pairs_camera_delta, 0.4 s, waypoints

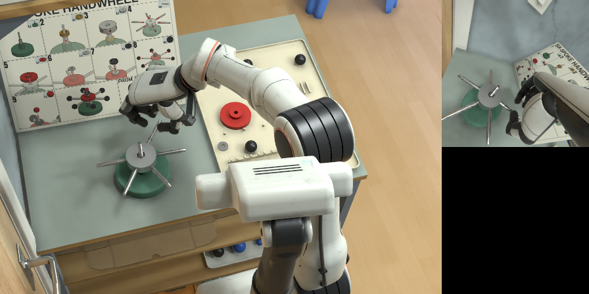R -155 -46 1619, -3 55 84, -95 -27 14, 9, tips 24 45 154, 25 89 157, 9 61 105, -14 57 94, -30 55 84. Base. Camera 2333, 3 -54 -84

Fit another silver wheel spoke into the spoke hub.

position x=+0 y=+12 z=+16 grip=+1 thumb thumb_x=+1 thumb_y=+0 thumb_z=+0 index index_x=+0 index_y=+0 index_z=+0 middle middle_x=+0 middle_y=+0 middle_z=-1 ring ring_x=+0 ring_y=+0 ring_z=+0 little little_x=+0 little_y=+0 little_z=-1 | base forward=+0 left=+0 turn_left=+0.0
